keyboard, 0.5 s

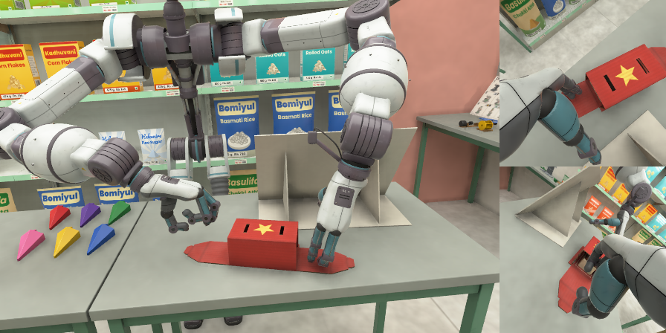R -154 397 663, 22 97 -3, 98 -22 0, 21, tips 24 29 133, 25 87 135, 9 54 93. L 144 397 635, -11 79 60, 26 -56 79, 119, tips 21 14 152, 30 -130 154, 6 -131 155. Base. Camera 463, -2 34 94, 100 6 0

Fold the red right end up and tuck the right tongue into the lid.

R> a7 f4 k2 q17 j3 z2 index 0 1 0
